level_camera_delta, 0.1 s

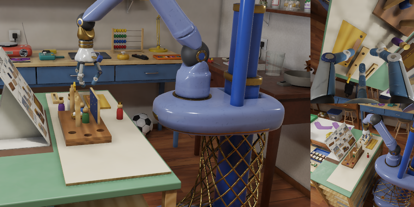R -274 403 1592, 0 100 0, -96 0 -29, 44, tips 0 -29 146, 26 15 146, -26 15 147. Base. Camera 521, 1 29 96, 100 -4 0

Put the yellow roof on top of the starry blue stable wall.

R496522542501500500501t500500500i500500500m500500500
